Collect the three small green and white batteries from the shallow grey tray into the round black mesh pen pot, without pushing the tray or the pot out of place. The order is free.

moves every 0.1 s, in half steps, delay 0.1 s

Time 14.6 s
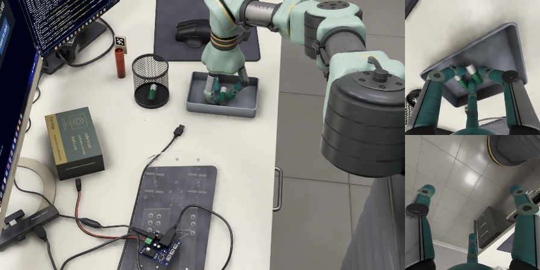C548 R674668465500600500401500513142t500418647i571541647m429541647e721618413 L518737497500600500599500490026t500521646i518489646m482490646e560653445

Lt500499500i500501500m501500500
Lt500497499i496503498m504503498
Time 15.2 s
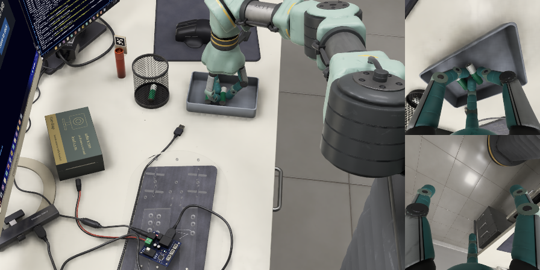C548 R674668465500600500401500513142t500418647i571541647m429541647e721618413 L518737497500600500599500490012t500517646i510492644m491492644e560653445

L494446497t500492497m504505498
L490418498
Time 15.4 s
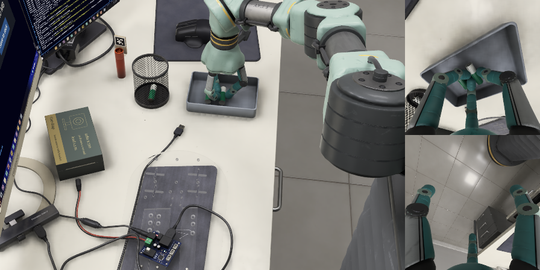C548 R674668465500600500401500513142t500418647i571541647m429541647e721618413 L518737497500600500599500490010t500517646i508493643m492493643e560652446

L472394498t500491496
L454380497
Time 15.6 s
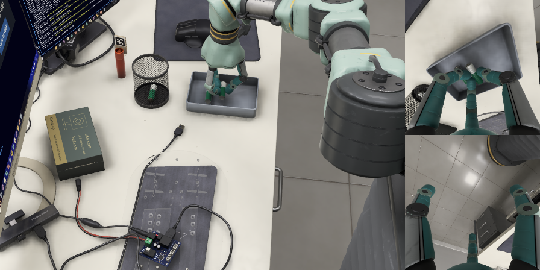C548 R674668465500600500401500513142t500418647i571541647m429541647e721618413 L518731497500600500599500490009t500517646i507493643m492493643e562649447

L428386497
L403402497
